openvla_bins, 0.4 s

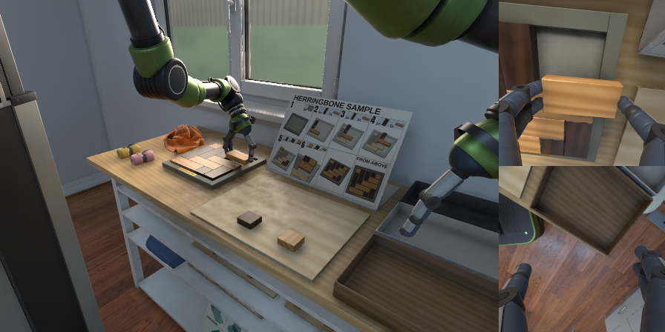R 298 87 419, 0 91 42, 100 2 -6, 126, tips 0 -75 146, 12 74 147, -12 74 147. L -36 -44 1116, -3 90 44, 75 32 -58, 90, tips 0 53 145, 12 -54 147, -12 -55 147. Base. Camera 1269, -1 -91 -42

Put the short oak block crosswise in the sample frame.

128 128 128 128 128 128 255 128 128 128 128 128 128 128 128 128 124 128 139 128 128 128 153 128 128 128 128 128 128 128 128 128 128 128 128
